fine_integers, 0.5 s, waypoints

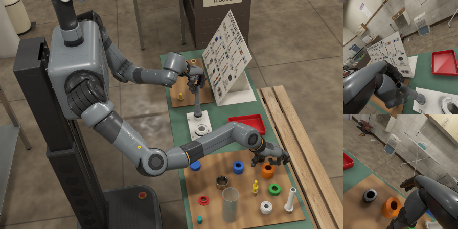R 696 -269 78, 0 0 -100, 100 -1 0, 96, tips 17 -13 122, 29 106 124, 6 107 124, -13 40 67. L 481 93 195, 0 -1 -100, -76 -65 0, 27, tips 17 -25 123, 26 -69 124, 6 -69 125, -13 -40 67. Base. Camera 283 -1166 1310, 4 71 -70, 99 -14 -8
69553,-26856,7806,-22352,-22075,-26,9600,1703,-1280,12156,2903,10570,12353,560,10721,12425,-1312,4040,6659,48103,9288,19537,28490,-13133,56,2746,1695,-2470,12331,2551,-6875,12420,560,-6856,12499,-1309,-4003,6667,0,0,0

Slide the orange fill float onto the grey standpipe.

69539,-26807,7836,-22354,-22078,-24,9600,1688,-1290,12152,2876,10605,12371,560,10743,12422,-1320,4039,6669,48080,9323,19536,28370,-13385,48,1897,1696,-2870,12331,2551,-6575,12420,560,-6256,12399,-1324,-4002,6678,4,0,-5
